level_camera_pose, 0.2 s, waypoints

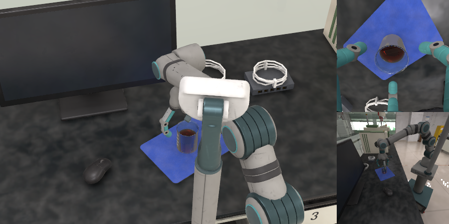R 63 1352 1224, 0 100 0, -85 0 53, 115, tips 0 -67 179, 58 34 179, -58 34 179. Camera 2312, 0 73 69, 100 0 0
R516838556500600500415500553115t500500500i500500500m500500500

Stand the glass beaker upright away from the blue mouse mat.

R516845556500600500415500553101t500510499i487492498m513492498
